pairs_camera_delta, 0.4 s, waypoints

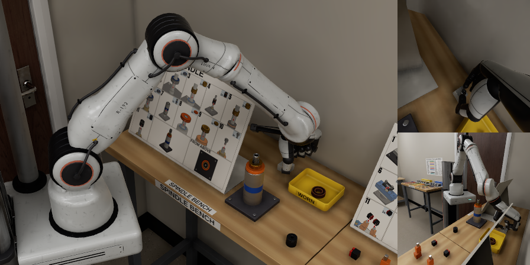R 265 96 1654, -1 79 61, 27 -58 76, 10, tips 25 44 154, 25 89 157, 9 62 105, -14 57 94, -30 55 85. Base. Camera 1078, 1 -80 -60

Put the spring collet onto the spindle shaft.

position x=+0 y=+2 z=+1 grip=-5 thumb thumb_x=+0 thumb_y=+0 thumb_z=+0 index index_x=+1 index_y=-8 index_z=+0 middle middle_x=+0 middle_y=+0 middle_z=+0 ring ring_x=+0 ring_y=+0 ring_z=+0 little little_x=+0 little_y=+0 little_z=-1 | base forward=+0 left=+0 turn_left=+0.0
